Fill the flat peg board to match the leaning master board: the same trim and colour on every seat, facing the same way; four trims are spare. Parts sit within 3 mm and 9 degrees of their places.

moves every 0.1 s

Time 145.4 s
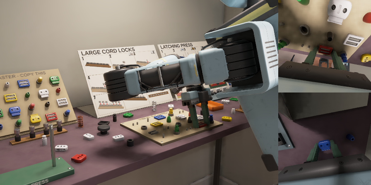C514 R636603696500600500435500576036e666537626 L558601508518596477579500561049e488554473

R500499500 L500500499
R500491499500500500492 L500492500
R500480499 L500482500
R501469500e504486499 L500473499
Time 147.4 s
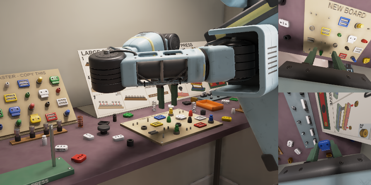C514 R633578672500600501435499576036e688530617 L527581503504600496579500561049e482538442

R467501457 L479499499505500504500
R462500465
R466503473
R474506480
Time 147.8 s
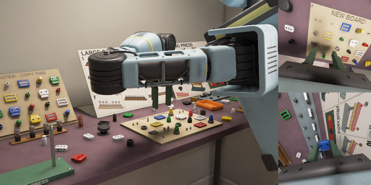C514 R619578656500600501435500576036e686530618 L521581503501600500579500561049e482538437

R485505488e494496503 Le500499501
hold
hold
hold
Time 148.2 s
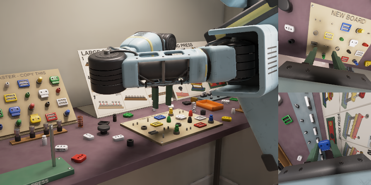C514 R615579653500600500435500576036e684529619 L521581502500600500579500561049e482537437

R500500500
B499502500
B499508500
B498515500
B498522500
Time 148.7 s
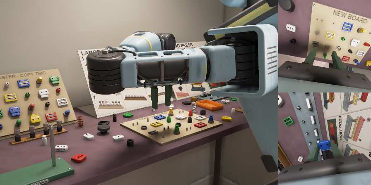C514 R614580651500600500435500576036e683529616 L521580501500600500579500561049e481537434

B497527500
B497531499
B497532499
B497532500
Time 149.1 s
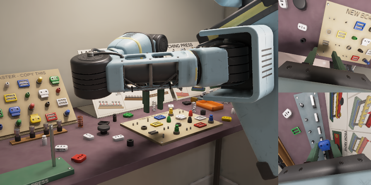C514 R606579639500600500435500576036e675529605 L512581489500600500579500561049e473537424

B497531500
L500500500 B497528500
B497523500
B498517500
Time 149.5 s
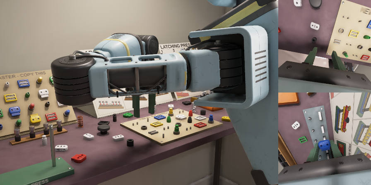C514 R599579628500600500435500576036e668529595 L505581478501600500579500561049e466537413

B499511500
hold
hold
hold
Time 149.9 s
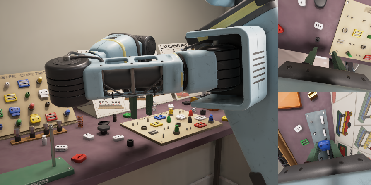C514 R597579626500600500435500576036e666529593 L503581476501600500579500561049e464537411

hold
hold
hold
hold
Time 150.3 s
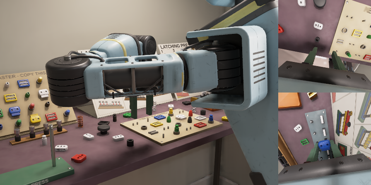C514 R597579626500600500435500576036e667529593 L503581476500600500579500561049e464537411

R500500499500501500500 L499500499500499500505
R496500493500504500500 L491501495500497500500
R491501484500508500500 L482502489500494500496
R485501473500512500500 L473504482500490500500
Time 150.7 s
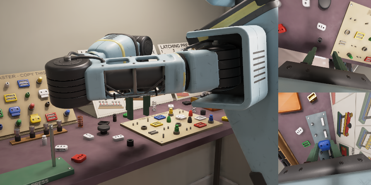C514 R595580623500600500440500580036e666529593 L499581474500600500576500565050e465538406

R480501464500515500500 L466506476500488500500
R477502458500516500500 L459507472500487500500
R475502455499516500500 L456507471500487500500
R475502455499516500500 L455506470500487501500
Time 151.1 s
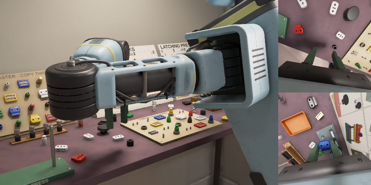C514 R587580608500600501458499591036e662529595 L485584464501600500564499577050e472537386

R474502455499516500500e478494509 L456506470500488501500
R472502456499516500500 L457506472500488501500
R471501457500516500500 L460508475500488500500
R473501458500516500500e464492509 L469511482500490500500e506498491
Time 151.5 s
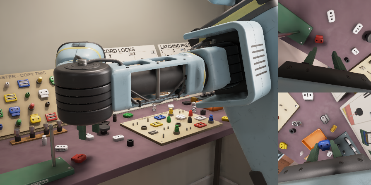C514 R574581586501600501484499599036e650527599 L464587450501600500546499589050e479535374

R474501458499516500500e463490507 L480513488500493501500e505501494
R474502457499516500500e458493506 L491510494500496501500
R473503456500516500500e453494504 L499506498
R472504455500517500500e449495501 L501503501
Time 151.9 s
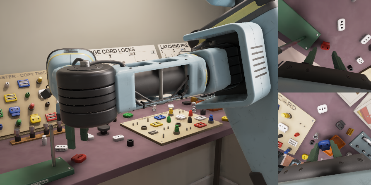C514 R563582566501600501508499600036e631523601 L459591446500600500540500592050e480535372

R472503456499517501500e449495497
R474501456499516501500e451495494
R475500456500516500500e450494491
R474501455500516500500e446495485
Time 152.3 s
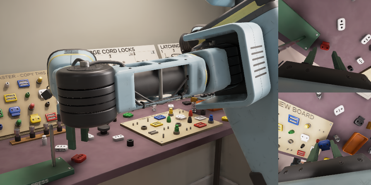C514 R551583546501600500533499594036e608521598 L459592446500600500540500592050e480536372

R473501453499516500500e447495481
R474504453499516500500
R473506455500516501500
R472504455500516501500
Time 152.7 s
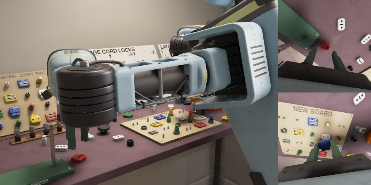C514 R541584528501600500552499585036e584520588 L459592446500600500540500592050e480535372

R471501455499516500500e455499467
R472504456499516500500e460498465
R476509459500516501500e466502466
R483515468500513501500
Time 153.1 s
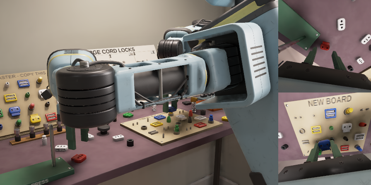C514 R528587506501600499574499568036e566520572 L459592446500600500540500592050e480536372

R490520479500510500500
R496518491499506500500
R499512498
R501507501500500501500
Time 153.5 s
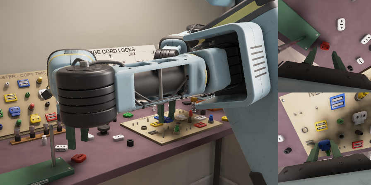C514 R525594501501600499580500560036e562525567 L459592446500600500540500592050e480536372

R501504501
hold
R500500500
hold
hold
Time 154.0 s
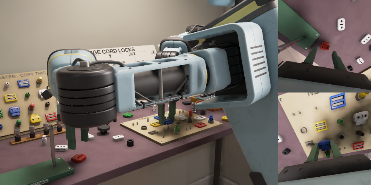C514 R525595501501600499580500560036e562525568 L459592446500600500540500592050e480536372

R501504501 L501514500
R501509502 L501526500
R500509502 L501525501
R500507501 L500518501
